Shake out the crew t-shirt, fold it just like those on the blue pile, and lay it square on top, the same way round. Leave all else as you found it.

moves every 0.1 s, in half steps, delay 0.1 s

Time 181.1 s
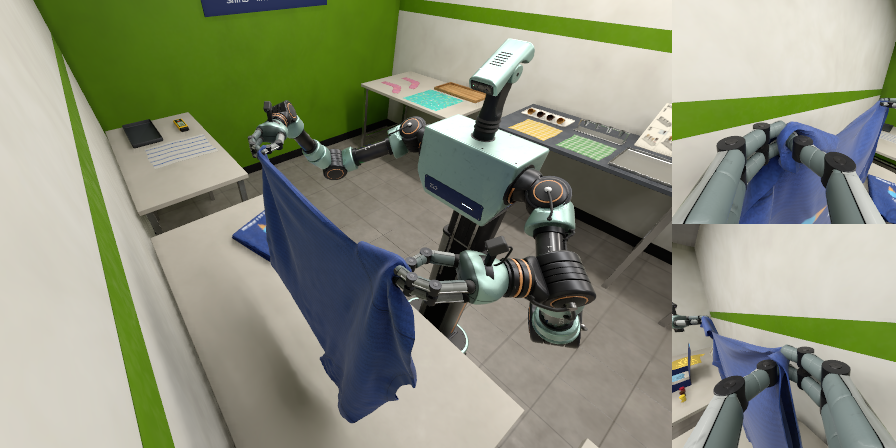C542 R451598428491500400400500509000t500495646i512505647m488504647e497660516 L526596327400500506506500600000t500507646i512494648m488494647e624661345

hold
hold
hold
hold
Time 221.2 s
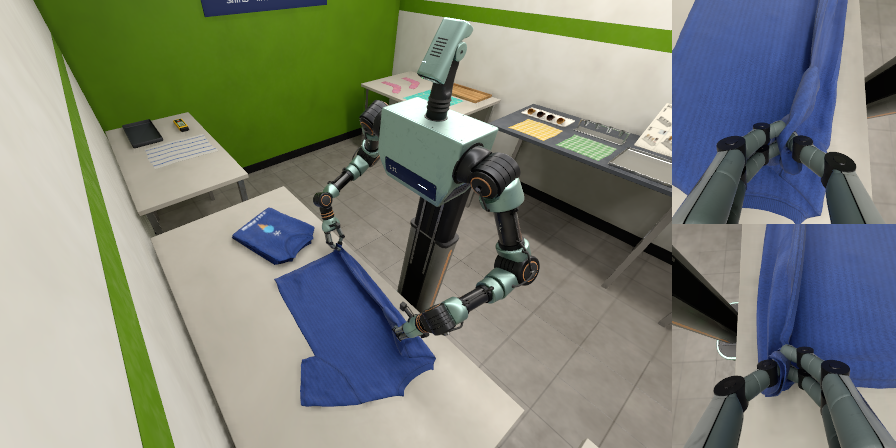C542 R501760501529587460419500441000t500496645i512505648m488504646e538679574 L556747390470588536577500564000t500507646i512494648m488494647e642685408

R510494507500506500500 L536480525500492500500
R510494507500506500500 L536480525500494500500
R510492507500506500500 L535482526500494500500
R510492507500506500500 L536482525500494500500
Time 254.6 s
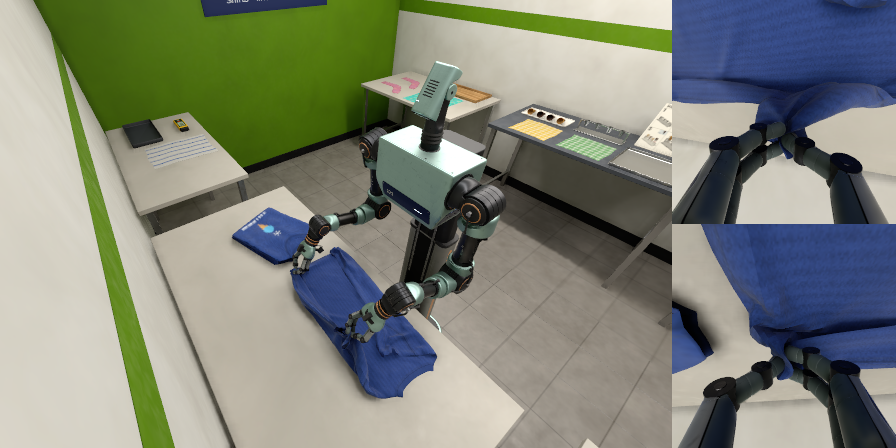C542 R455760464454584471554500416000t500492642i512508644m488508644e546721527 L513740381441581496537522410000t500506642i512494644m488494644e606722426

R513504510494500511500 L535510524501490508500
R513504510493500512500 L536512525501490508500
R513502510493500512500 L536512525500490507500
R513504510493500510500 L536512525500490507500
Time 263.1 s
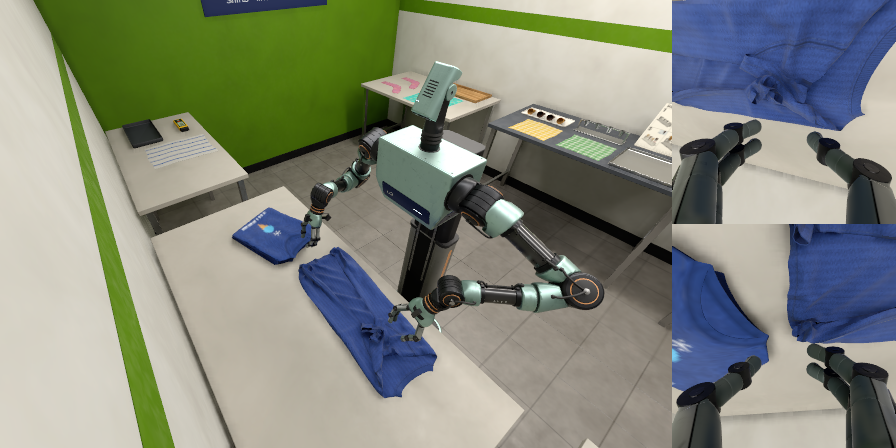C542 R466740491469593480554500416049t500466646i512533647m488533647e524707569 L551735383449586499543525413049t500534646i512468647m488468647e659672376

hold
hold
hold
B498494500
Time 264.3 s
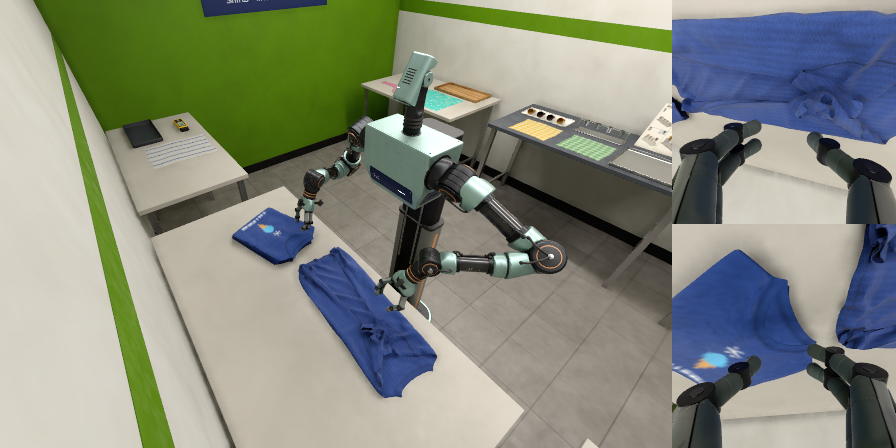C542 R456741519469593479554499416049t500466646i512533647m488533647e514707595 L542734411449586499543525413049t500534646i512468647m488468647e650671401

hold
hold
hold
hold
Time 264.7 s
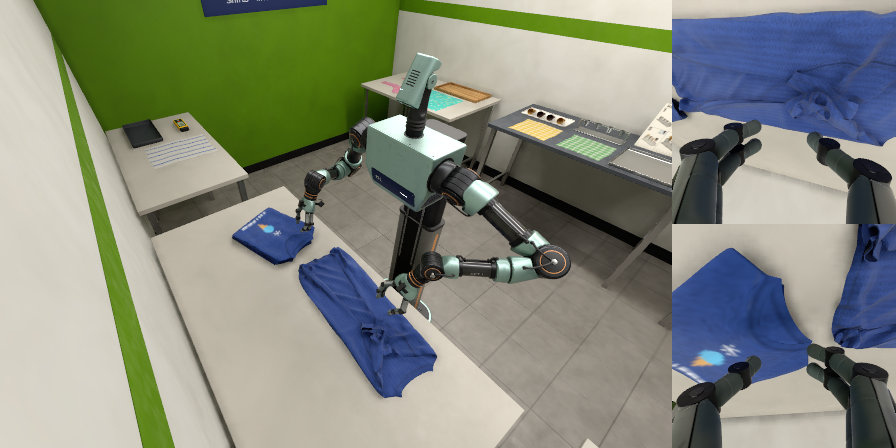C542 R457740515469593480554500416049t500466646i512533647m488533647e515706594 L543736407448586500543526413049t500534646i512468647m488468647e651671401

hold
hold
hold
hold
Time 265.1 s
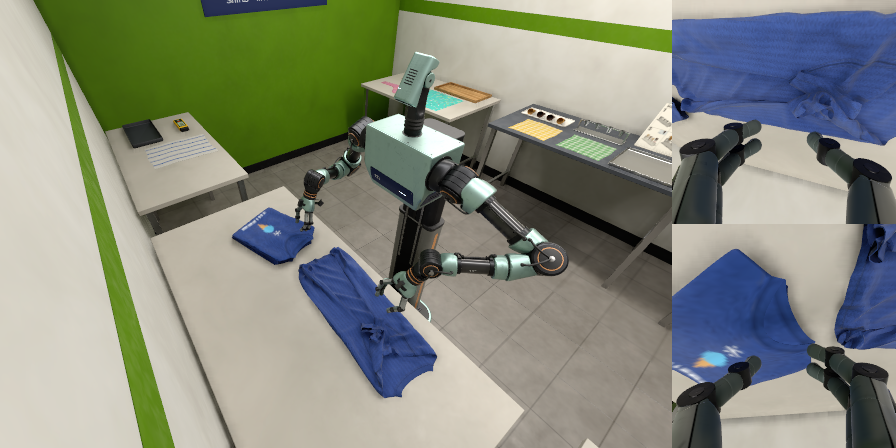C542 R457740517469593480554500416049t500466646i512533647m488533647e514706594 L543735408448586500543525413049t500534646i512468647m488468647e651671401

hold
L493504492498498496500i500499500m500499500
L486512482498496493500
L480516480499496492500
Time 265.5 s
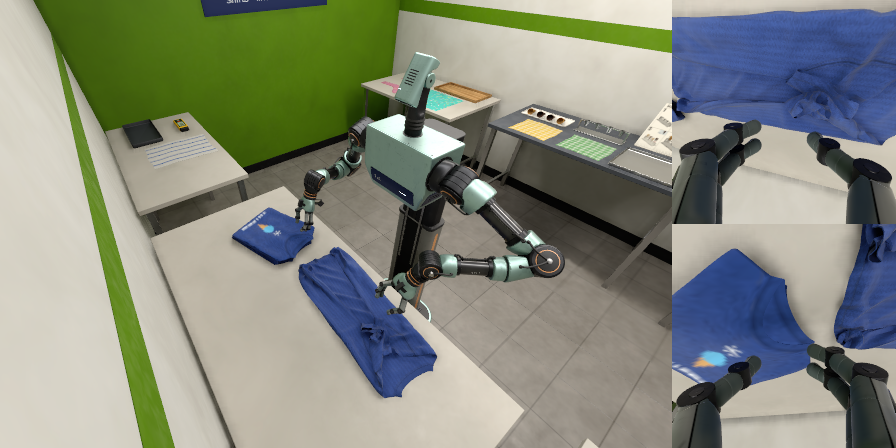C542 R457740516469593480554500416049t500466646i512533647m488533647e514706594 L541736406450587498545524414050t500534645i512467647m488467647e650682408

L480518477497496490500t500501500i500499500
L474524471497494488500
L469528462496492485500m500499500
L464532458498492483500t500501500
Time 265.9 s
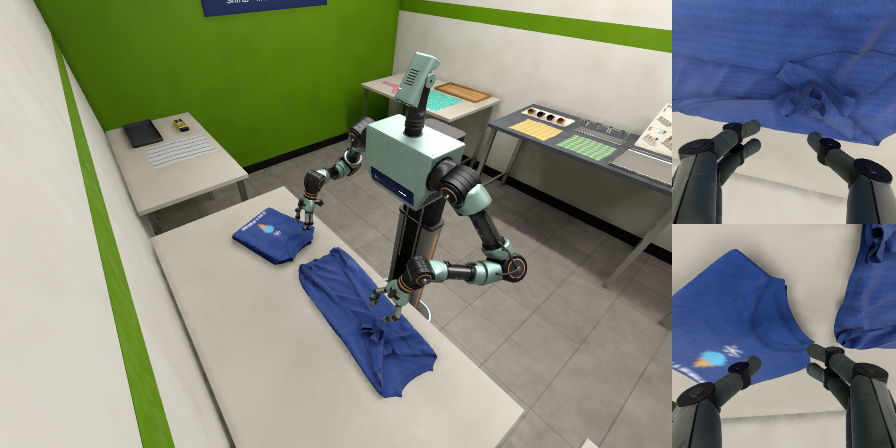C542 R457740516469593480554500416049t500466646i512533647m488533647e514706594 L536742400458590495550519415051t500535645i512466647m488467647e636705424

L464532458496492482500t500501500i500499500
L464532458496492482500m500499500
L466530459495492484500t500501500i500499500
L467530457495490484500
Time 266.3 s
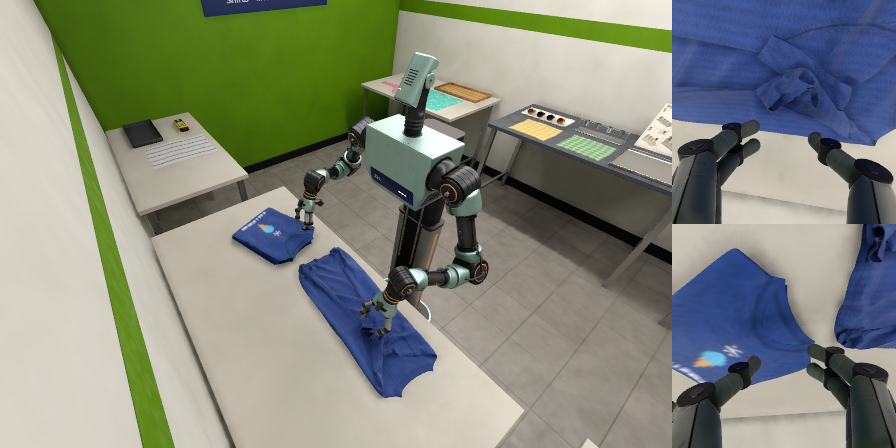C542 R457740516469593480554500416049t500466646i512533647m488533647e514706594 L530748392468594492555512417052t500535645i512466647m488466647e619715430

L471532463496492485500m500499500
L481536478497496490500
L493540492
L498544499
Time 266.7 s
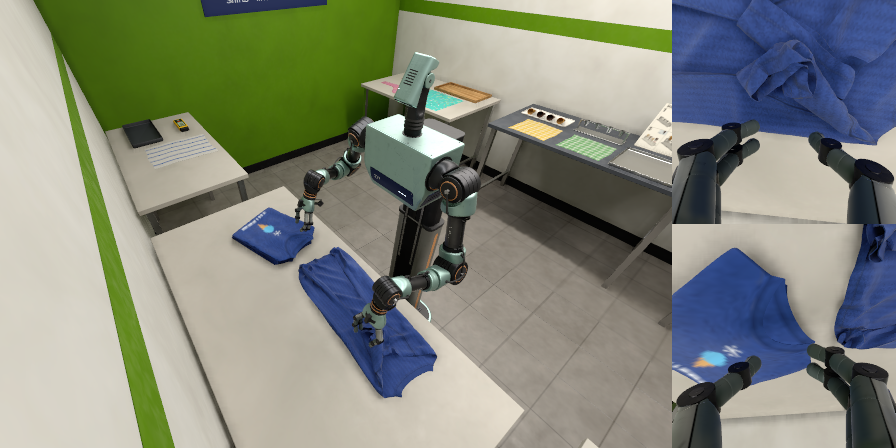C542 R457740516469593480554500416049t500466646i512533647m488533647e514706594 L524756386477597489559505419053t500536645i512466647m488465647e603719434

L498544499500500500500
L497544500
L499536502501498498500
L510522510501494498500
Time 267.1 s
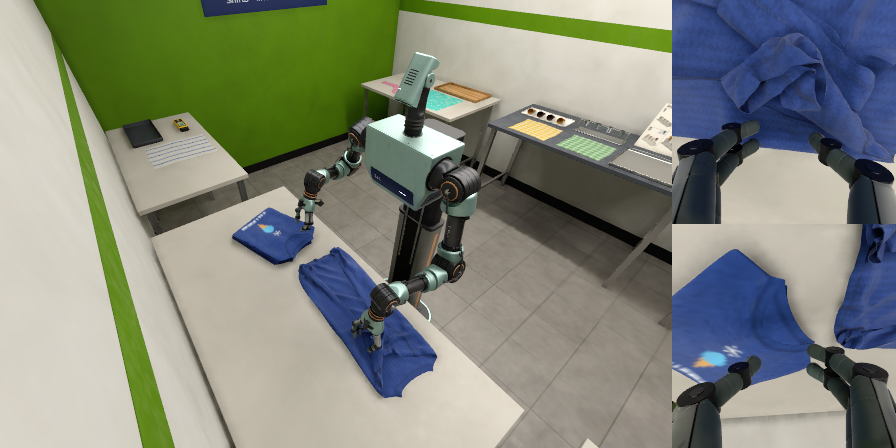C542 R457740516469593480554500416049t500466646i512533647m488533647e514706594 L524765386478597490559505420053t500536645i512466647m488465647e601720437

L520506517501492498500
L528498523501490498500
L528496523501490498500
L528498523502490497500
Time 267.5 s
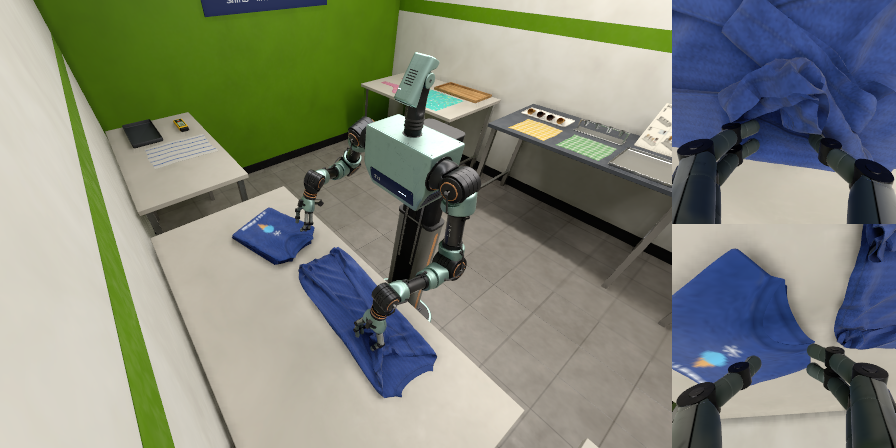C542 R457740517469593480554500416049t500466646i512533647m488533647e514706594 L527766389479597489564505423053t500536645i512466647m488465647e604720439

L524500521502490497500
L524500521502490497500
L526498522501490498500
L526498522503492500500
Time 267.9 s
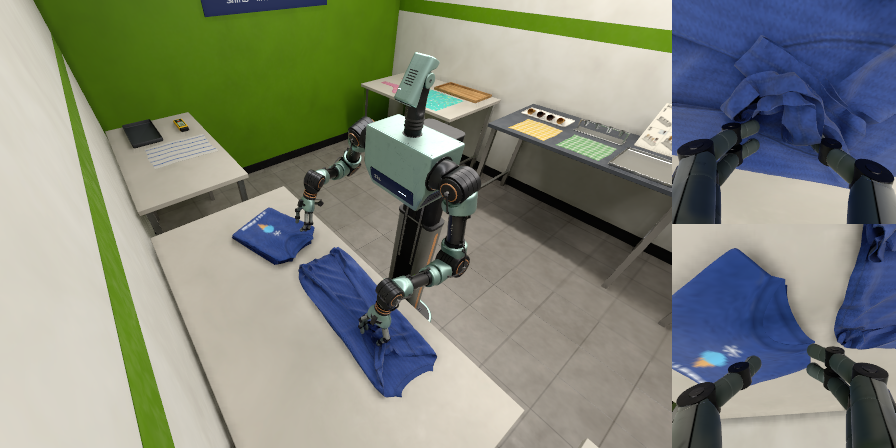C542 R457740516469593480554500416049t500466646i512533647m488533647e514706594 L533766394482598489570505429053t500536645i512466647m488465647e609720444

L524498521503492500500
L523498520502490497500
L523498522502490497500
L523498522502490497500
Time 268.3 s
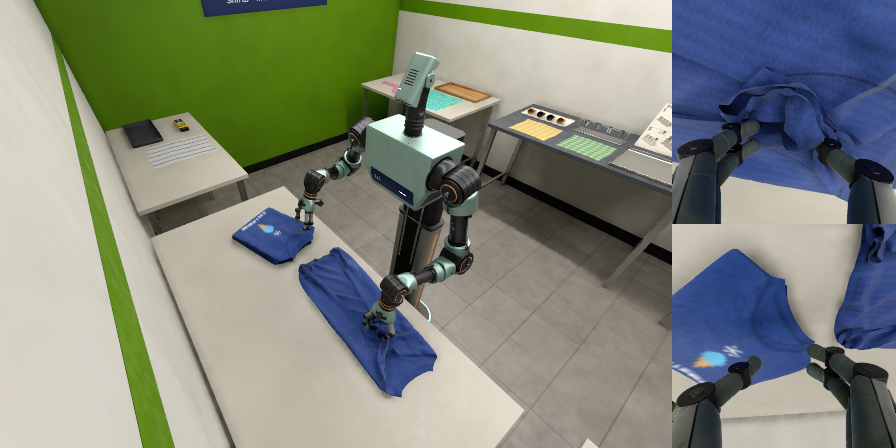C542 R457740517469593480554500416049t500466646i512533647m488533647e514706594 L537766398484598490574505433053t500536645i512466647m488465647e612720446

L525498524501490498500
L523498522501490498500
L523498522504490498500
L523498522504490498500
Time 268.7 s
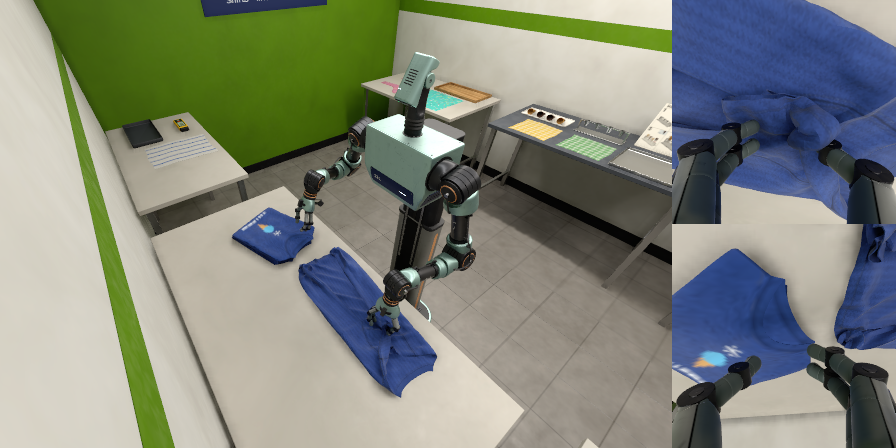C542 R457740517469593480554500416049t500466646i512533647m488533647e514706594 L542766403486599490579505439053t500536645i512466647m488465647e616719451

L525498524504490498500
L525498524505490496500
L524492521504492498500
L518474513500498503500
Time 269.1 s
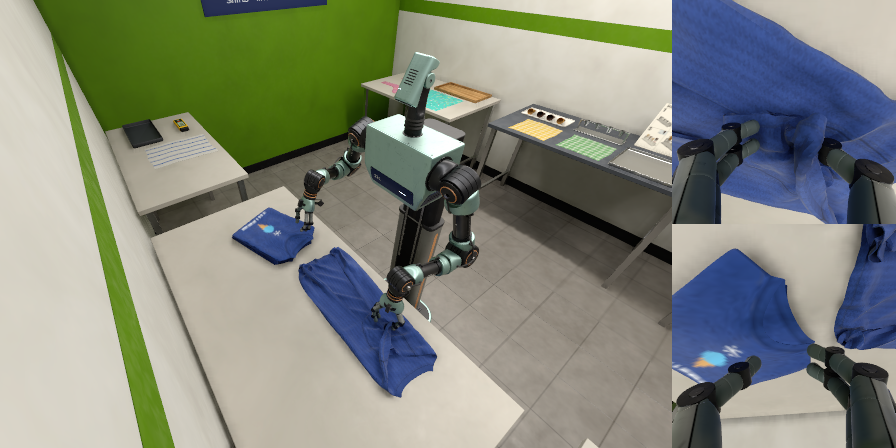C542 R457740517469593480554500416049t500466646i512533647m488533647e514706594 L547765407489599492583505444053t500536645i512466647m488465647e620718454

L512456507498504509500
L510448503499506512500
L512448504499506512500
L510448503499506512500
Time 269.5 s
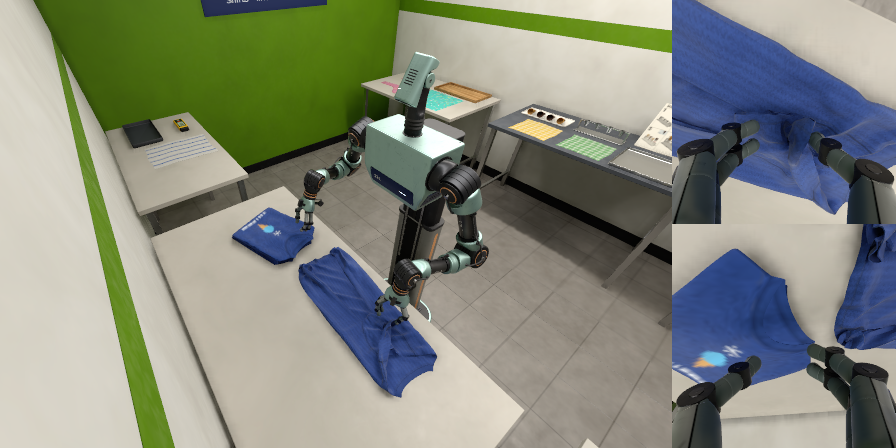C542 R457740517469593480554500416049t500466646i512533647m488533647e514706594 L549757408483598491581509442053t500536645i512466647m488465647e626716450

L509454504498506509500
L506472502
hold
L500500500502500501500
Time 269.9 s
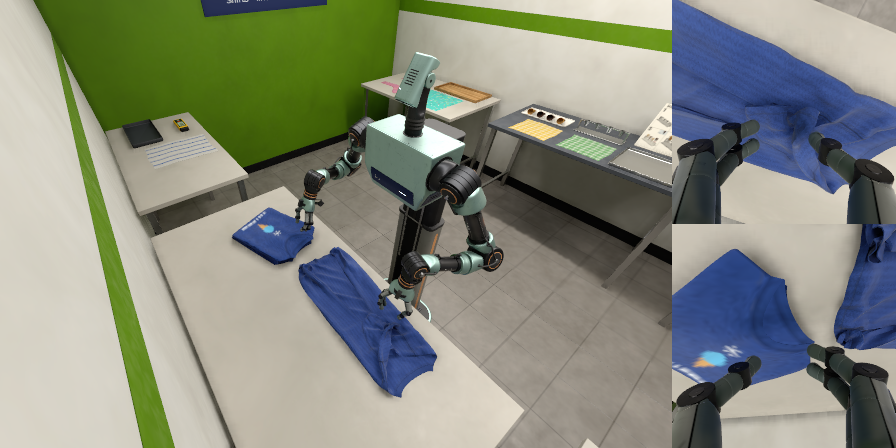C542 R457740517469593480554500416049t500466646i512533647m488533647e514706594 L550750409478597491579513440053t500536645i512466647m488465647e635711442

hold
hold
hold
B500499501
L502498501 B498495504
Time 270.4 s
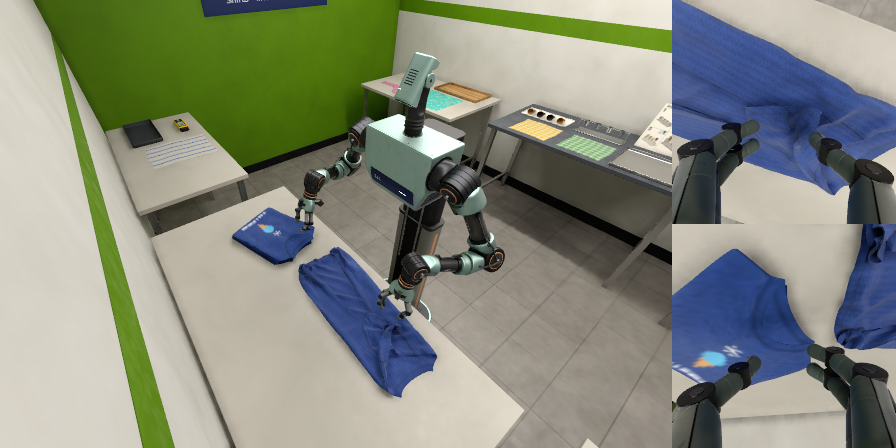C542 R457740517469593480554500416049t500466646i512533647m488533647e514706594 L550750409477597492579513440053t500536645i512466647m488465647e636711441

B496488510
B494479516
B491470523
B489462529
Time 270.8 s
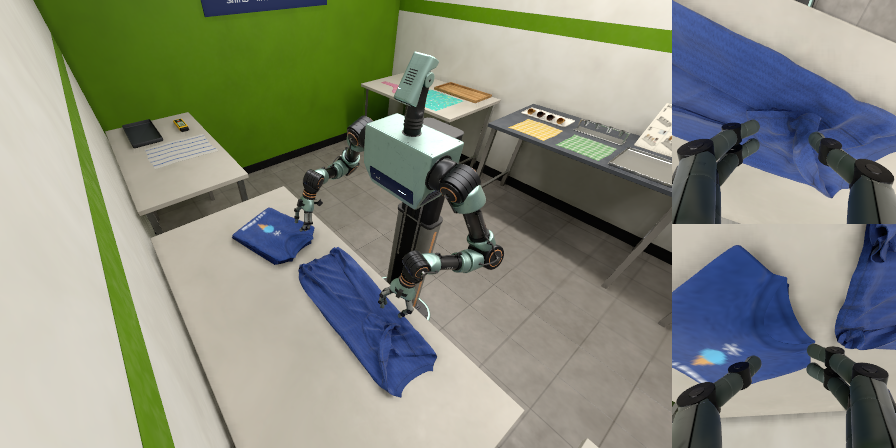C542 R455740518469593479557500418049t500466646i512533647m488533647e508706599 L551750413477597491581514442053t500536645i512466647m488465647e636711451

B487456535
B486450540
B484443545
B483439548
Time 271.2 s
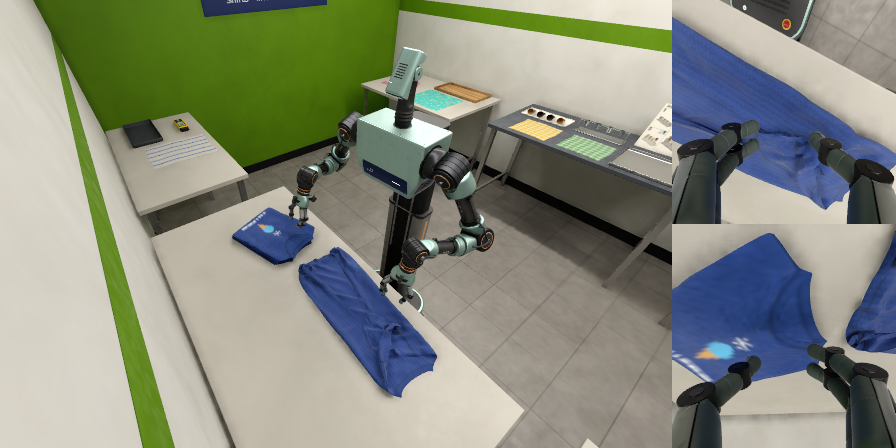C542 R448740524472593476565500424049t500466646i512533647m488533647e491706610 L555750430478597489586514451053t500536645i512466647m488465647e634711478

B482435551
B481430555
B481428556
B481427558
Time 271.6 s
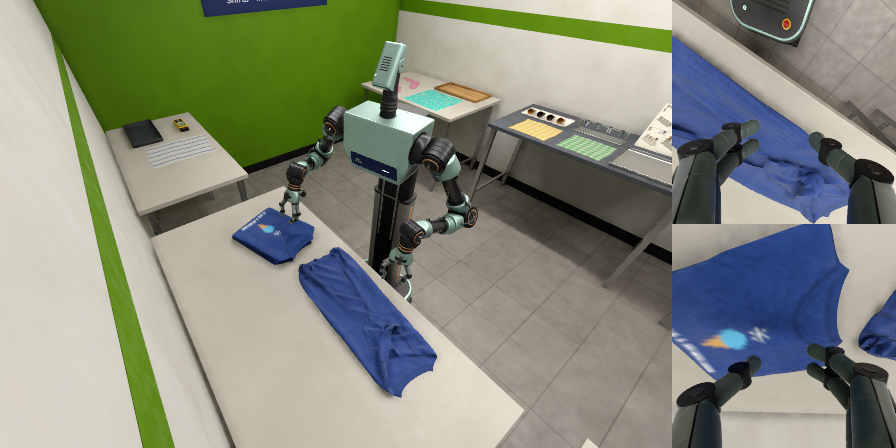C542 R436740531476593472576500435049t500466646i512533647m488533647e466706623 L556750453480597486592514464053t500536645i512466647m488465647e628711513

B481426558
B481428557
B481428556
B482432554
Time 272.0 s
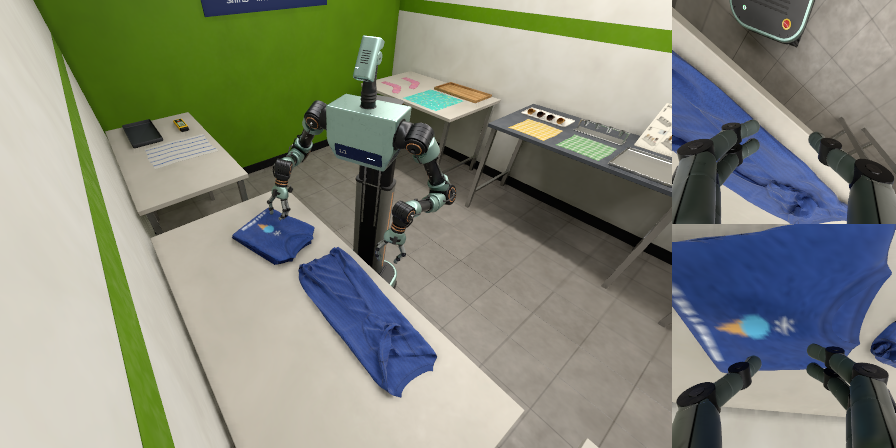C542 R424740536480593469584500446049t500466646i512533647m488533647e444706630 L554750476483597483597514478053t500536645i512466647m488465647e618711541

B483437550
B483440548
B485445543
B486452538
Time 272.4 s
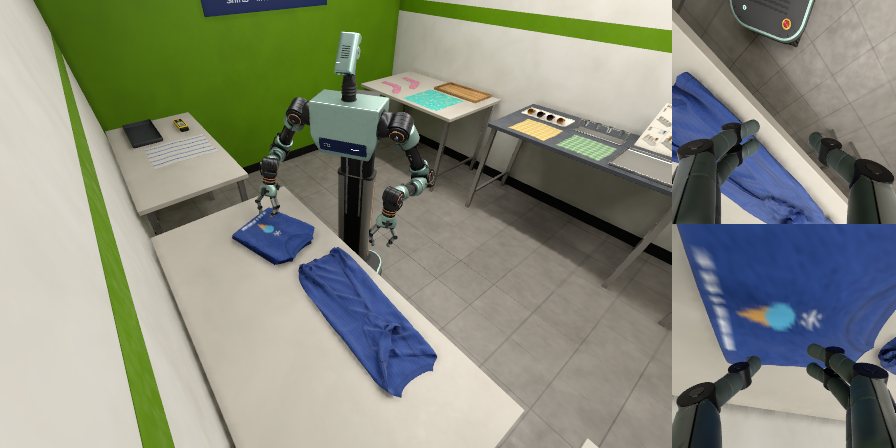C542 R410740539485593466592500461049t500466646i512533647m488533647e412706636 L547750501486597480599513494053t500536645i512466647m488465647e599711579

B488459533
B490466528
B492473521
B495482514
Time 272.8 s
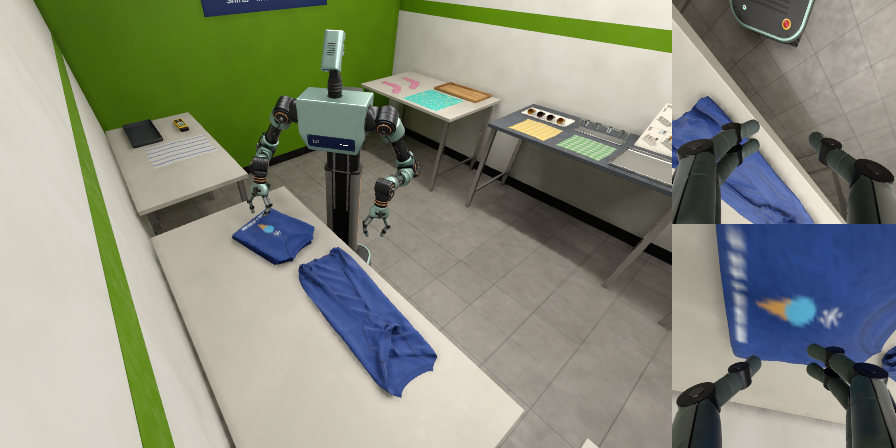C542 R403740540488593464595500468049t500466646i512533647m488533647e399706636 L542750514487597479599513502053t500536645i512466647m488465647e590711592

B497490508
hold
hold
hold
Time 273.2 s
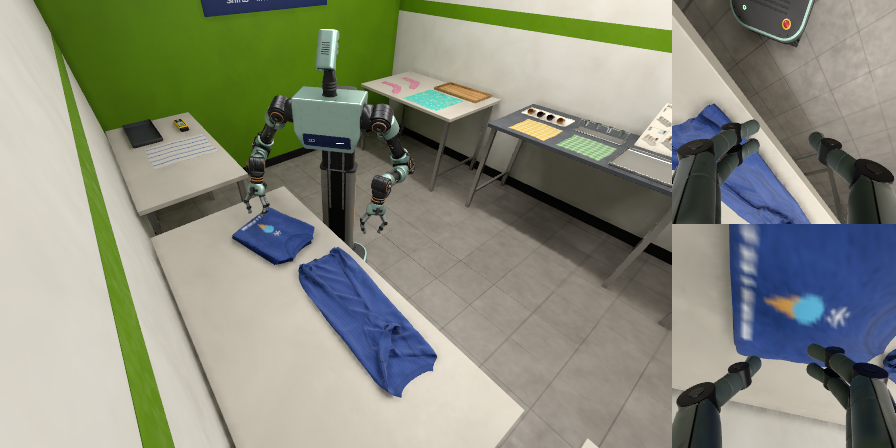C542 R400740540490593464596500471049t500466646i512533647m488533647e395707636 L540750517488597479599513505053t500536645i512466647m488465647e586711597

hold
hold
hold
hold
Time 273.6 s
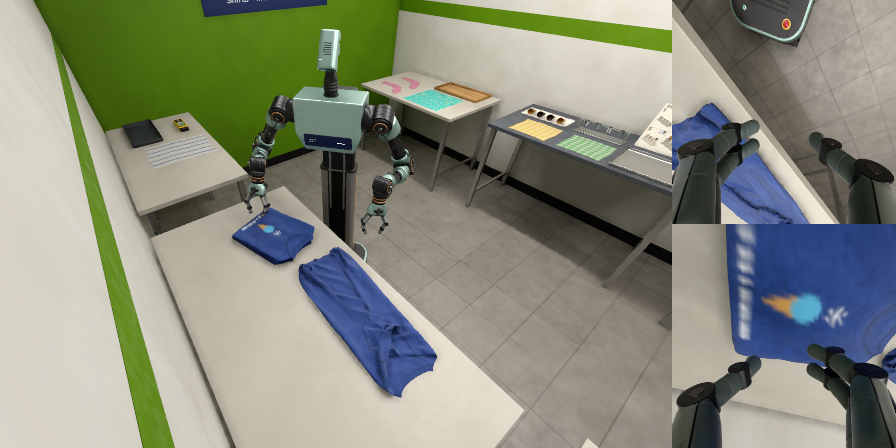C542 R400740539489593464596500471049t500466646i512533647m488533647e395706636 L541750517488597479599513505053t500536645i512466647m488465647e586711597

hold
hold
R500490502e500490500 L500490502e500490500
R500476502e500478500 L500476502e500478500
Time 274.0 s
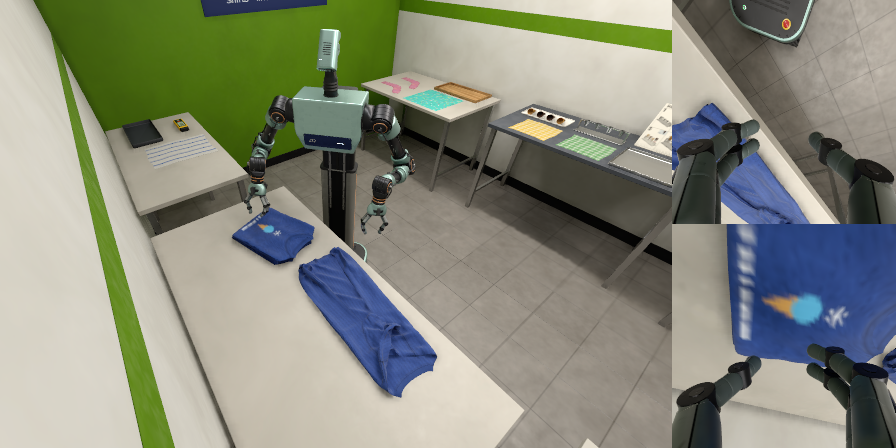C542 R401740539489593464596500471049t500466646i512533647m488533647e394706636 L541750517488597479599513505053t500536645i512466647m488465647e586710597

R500468502e500470500 L500468502e500470500
R500476502e502476500 L500476502e498476500
hold
hold
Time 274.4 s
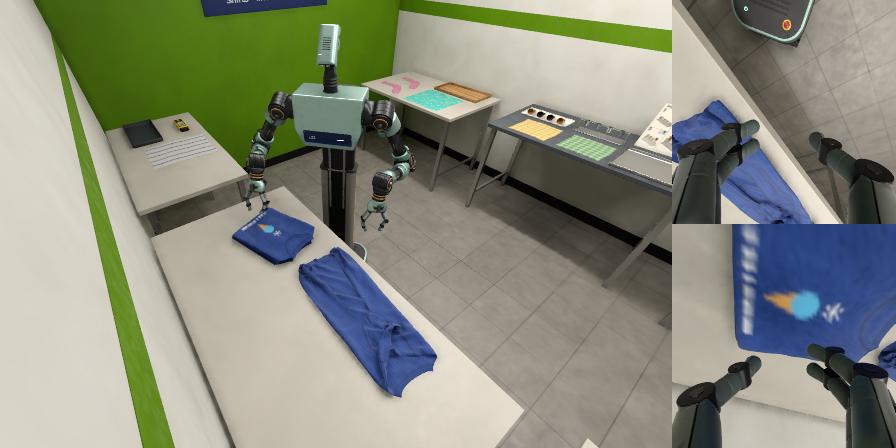C542 R400735540489593464596500471049t500466646i512533647m488533647e394702636 L541745517488597479599513505053t500536645i512466647m488465647e586706597

R500498500
L500498500
hold
R497498495500504498500 L500500500500496502500
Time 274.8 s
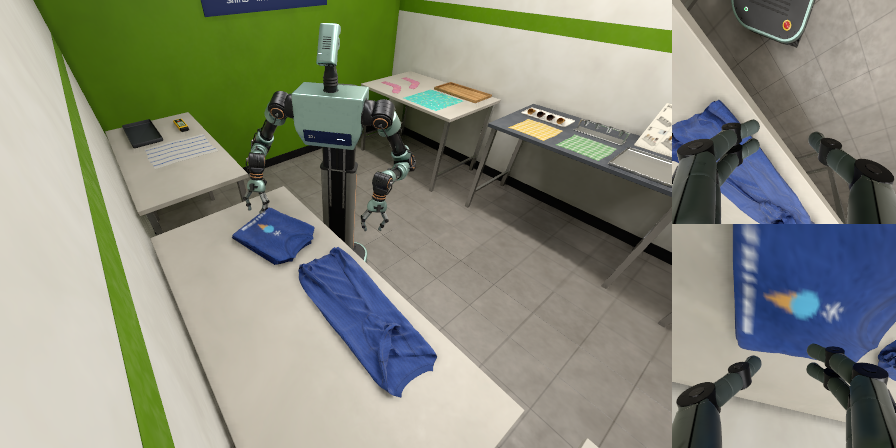C542 R400735539489593464596500471049t500466646i512533647m488533647e394701636 L541745517488597479599513505053t500536645i512466647m488465647e586706597

R485498481501514496500 L493506495501486506500
R476500468502524491500 L488510492504476509500
R475500461502526489500 L485512489504474509500
R479502460501526487500 L485512489504474509500
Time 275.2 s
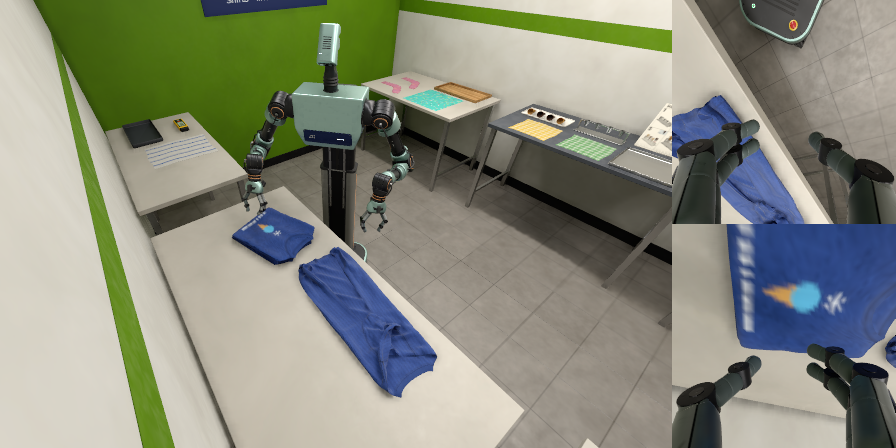C542 R397735535489594466592496460049t500466646i512533647m488533647e394704629 L539747516486597479597517516053t500536645i512466647m488465647e582708597

R483502461503526487500 L484512491505474511500
R489502461503524487500 L484510493505472511500m500501500
R495502460503524487500 L484512493505472511500
R499502461503522487500 L482512492505474511500
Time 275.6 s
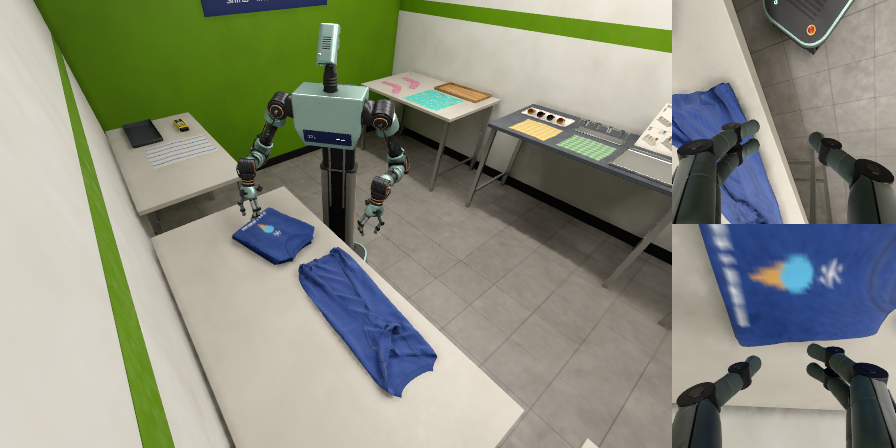C542 R394736527492595470583489445049t500466646i512533647m488533647e397708618 L536749514483596480591523535053t500536645i512466647m488465647e577710597

R503504460505522485500 L482510492507474511500
R508506461505520485500 L480510492507474511500t500499500i500501500
R513506460505518485500 L480510492507476511500
R517506459505516487500 L480510492507476511500
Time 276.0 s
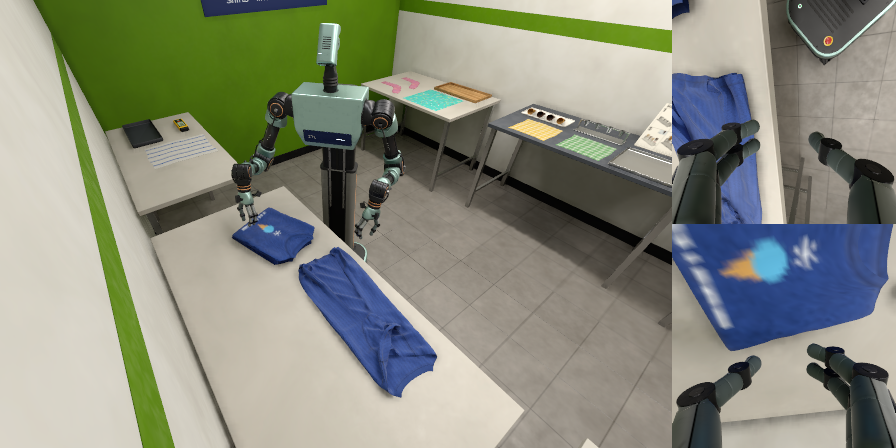C542 R395738518499597474572483432049t500466646i512533647m488533647e402711606 L532752512479596481581528552053t500535645i512466647m488466647e571712596

R523506458505516485500 L480508494507474511500
R529508458507516484500 L478510495507474511500
R533510458507514484500 L476508493507476511500
R539510456507514484500 L476508493507476511500
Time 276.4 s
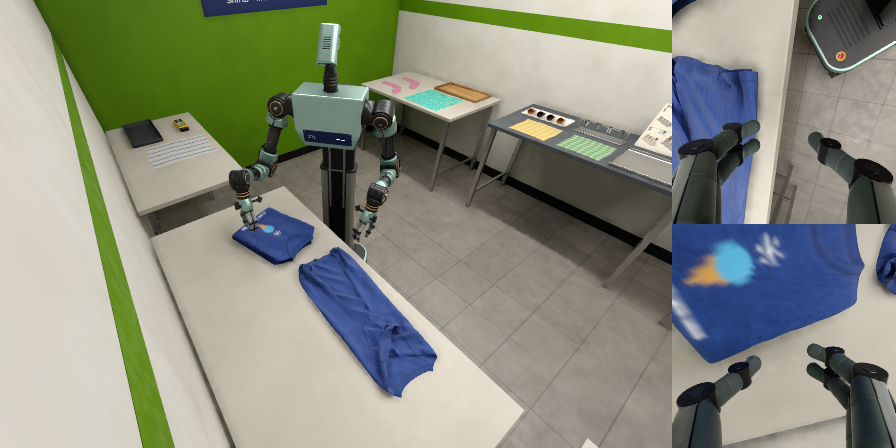C542 R399739510506597477563479425049t500466646i512533647m488533647e407712597 L528754510476595481570530565052t500535645i512466647m488466647e567713595

R543512455507512484500 L476508493509476510500
R548512458507510484500i500499500 L476510495509476510500t500499500m500501500
R552512457507510484500 L474508496509476510500
R556512458509508486500 L472506496509476510500
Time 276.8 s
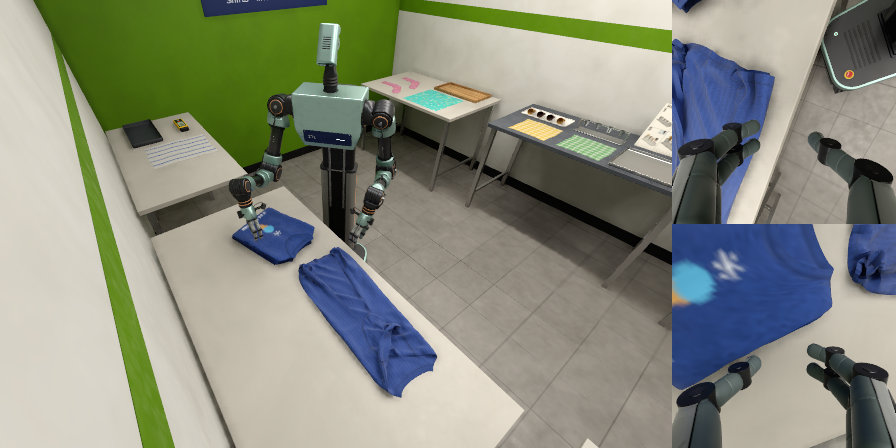C542 R409743500516597482552476418049t500466646i512533647m488533647e417711583 L522756509472594483553531579051t500535645i512466647m488466647e559715594

R561514460509506486500 L472506494509478510500
R564516459509506486500 L470508495509478512500i500501500
R569518460509504486500 L470506495509476512500
R571518461509504486500 L470504495509476510500
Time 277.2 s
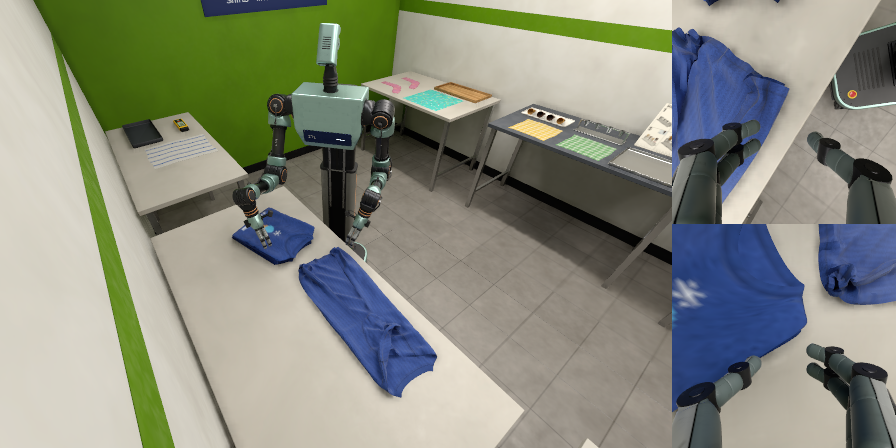C542 R420746492524596487547477415049t500466646i512532647m488533647e423709575 L516758507468593484539529587051t500534645i512466647m488467647e555716593

R574518465509502486500 L468504495509478510500
R575518469509500488500 L469504497510478510500t500499500i500501500m500501500
R577518470508500490500 L469504497510478510500
R580520472508500490500 L467502497511478512500
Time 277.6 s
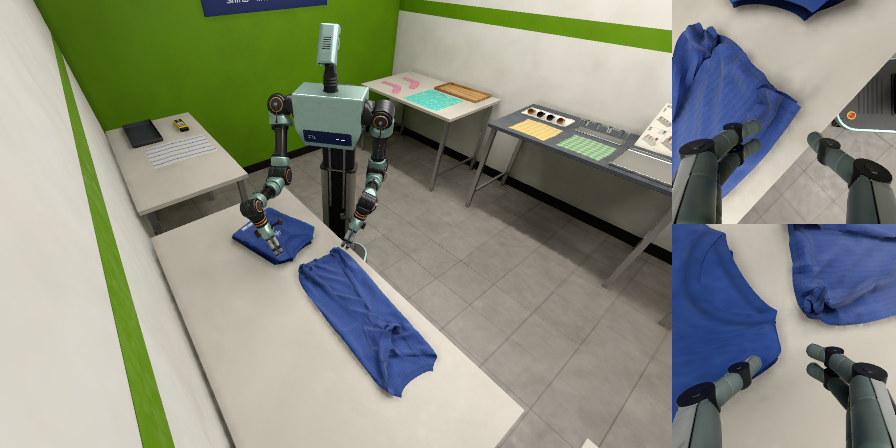C542 R436750484534594494543479412049t500466646i512532647m488533647e433703564 L509759506463592485520524595050t500534646i512467647m488467647e547716592

R583522475510498490500 L464502496511478512500
R581522479510496491500t500501500m500499500 L464502496510480510500
R582524483510496491500 L465502498510480510500
R569520488509496494500 L471500498510482508500
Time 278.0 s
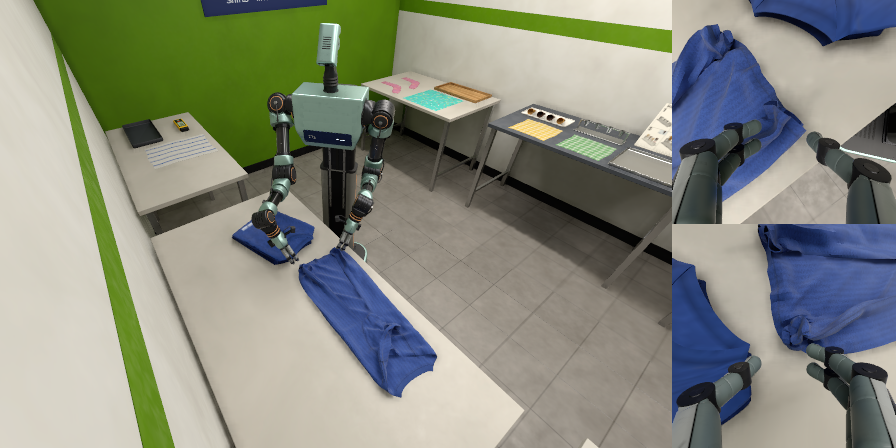C542 R452755479540592501543482412049t500466646i512532647m488533647e438698558 L503760505459590486506518598049t500534646i512468647m488467647e542716591

R540508495 L484498500505490505500
hold
hold
R499498504
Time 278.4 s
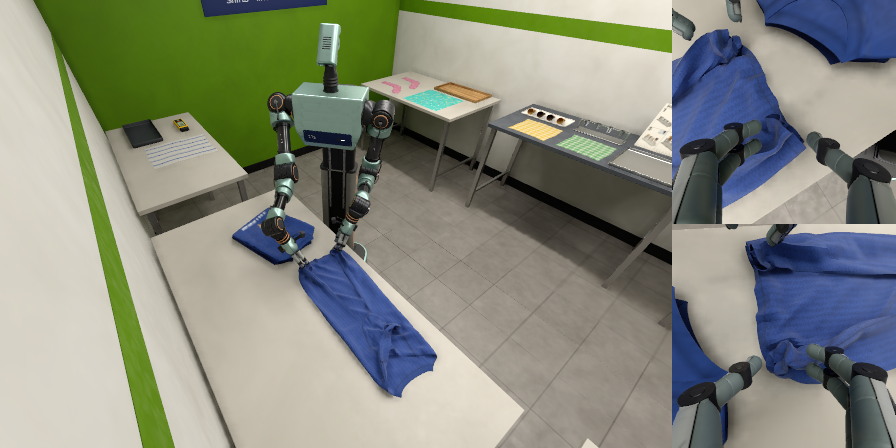C542 R461757477542591506544485412048t500467646i512532647m488532647e440694553 L499760505457589486497514599049t500534646i512468647m488467647e539716591

hold
hold
L501500504
hold
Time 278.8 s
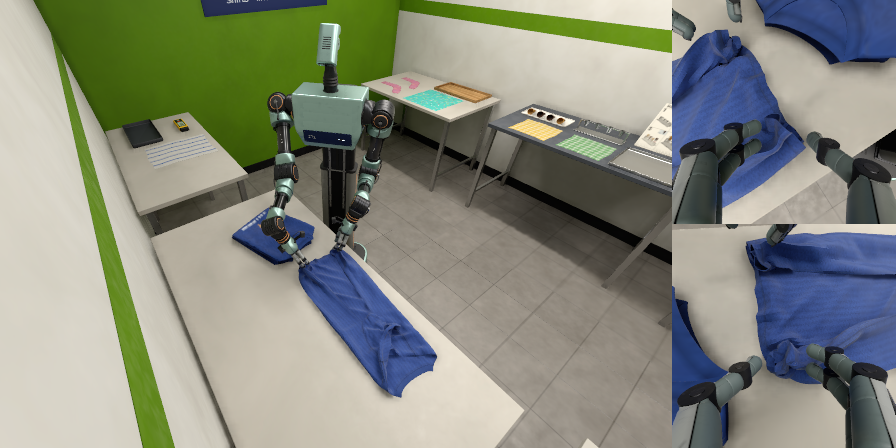C542 R461757477542590505544484412048t500467646i512532647m488532647e440694553 L499760505457589486498514599049t500534646i512468647m488467647e539716591

hold
hold
R500512502 L500508502
R500524502500500498500 L502518502
R500532502 L502524502
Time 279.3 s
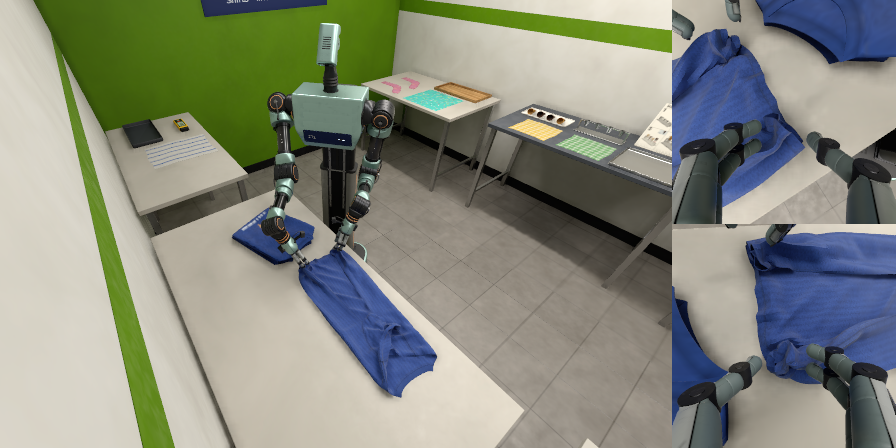C542 R461758477542590505544484412048t500467646i512532647m488532647e440694553 L499761505457589486498514599049t500534646i512468647m488467647e539716591

R500530500 L502522502500500502500
R500530502 L502522502
R500528502 L502522502
R500522502 L500518502
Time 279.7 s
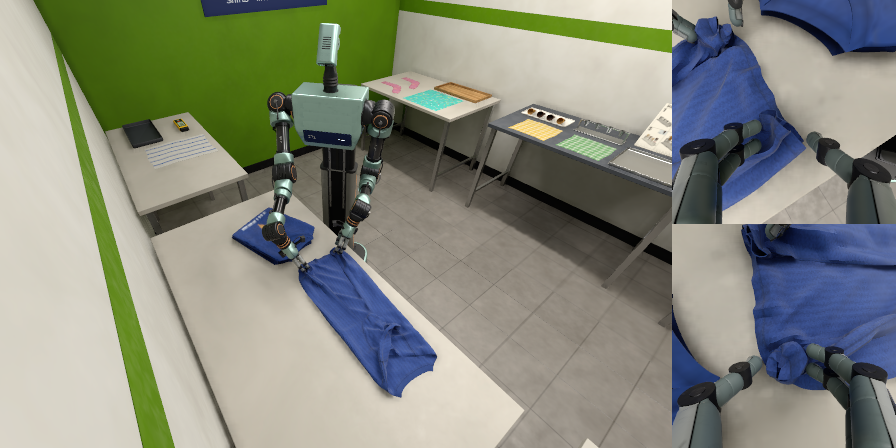C542 R461766477543590505544484412048t500467646i512532647m488532647e438692551 L499766505456589487498514599049t500534646i512468647m488467647e542716591

R500512500 L500512502
R500508502 L500508502
R501506504 L500506502
R499504504 L498504502
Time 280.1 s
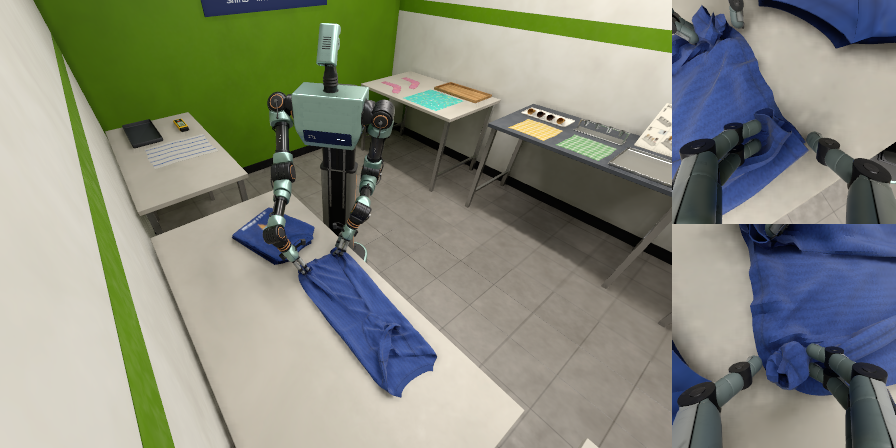C542 R461769477543590505544484412048t500467646i512532647m488532647e438691550 L500769505456589487498514599049t500534646i512468647m488467647e542716591

hold
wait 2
R500498502
hold
R500500502 L500500500
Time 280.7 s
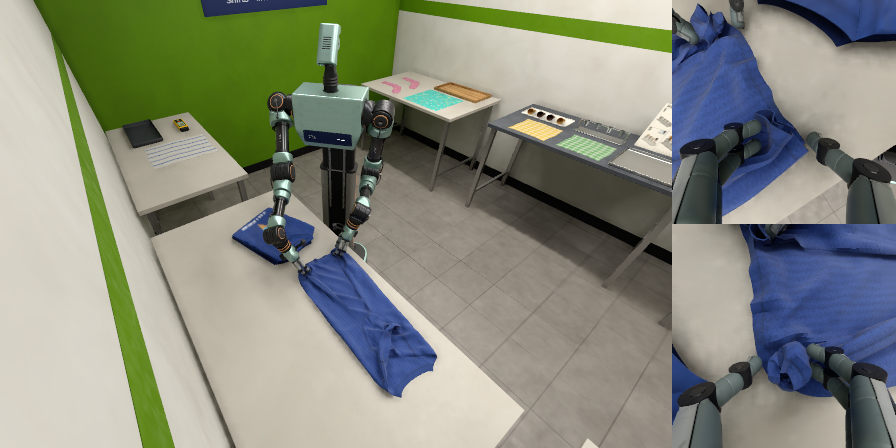C542 R461770477543590505544484412048t500467646i512532647m488532647e438691550 L499770505456589487498514599049t500534646i512468647m488467647e542716591

R503502503 L498502500
L498504500
Rm500501500 L496504501
R501502504 L498506500
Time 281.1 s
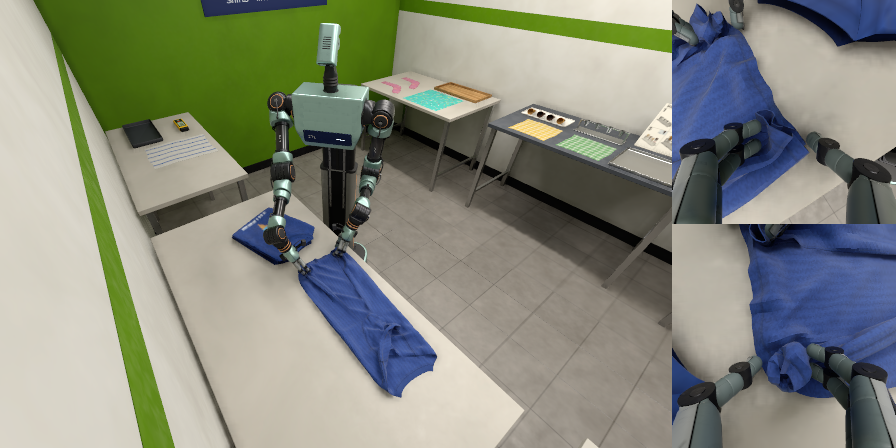C542 R461770477543590505544484412047t500467645i512532647m488532647e438690549 L499770505456589487497514599049t500533645i512468647m488467647e542716591

R500504502t500499500 Lm500501499
R502504502
hold
hold
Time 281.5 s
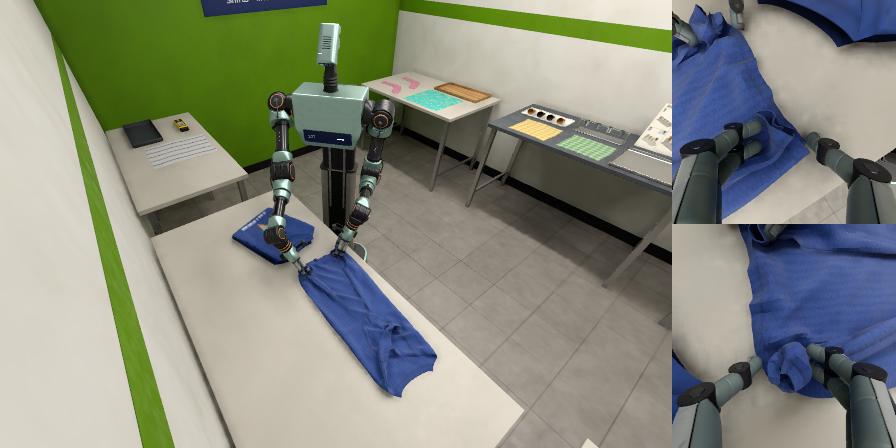C542 R461770477543590505544484412048t500467645i512532647m488532646e437690549 L499770505456589487498514599048t500533645i512468647m488468646e542716590

R501504504
Rt500507499i500494499m500495499 Lt500492499i500506499m500506500
R502504502t500516496i500487497m500488497 L500504500t500483496i500513497m500513498
Rt500526492i500480495m500480495 Lt500472491i500521494m500521495
R502502502t500528489i500477493m500476493 L500502500t500472489i500523493m500524493
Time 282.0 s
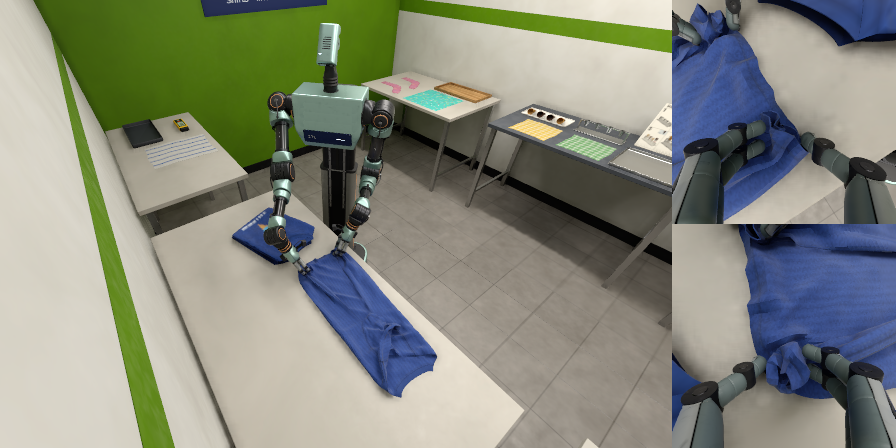C542 R462770476543590505544484412024t500481642i512521644m488524644e437689548 L499771504456589486497514599023t500518642i512479644m488478645e542716590

R503502503t500518494i500484496m500481496 L498504502t500482493i500516496m500517495
Rt500507498i500492498m500489498 L498502502t500494499i500508499m500509498
R501502504t500499502i500500501m500496500 L498502500t500501502i500501501m500502501
R501504504t500491505i500506503m500502502 Lt500509505i500495503m500496503
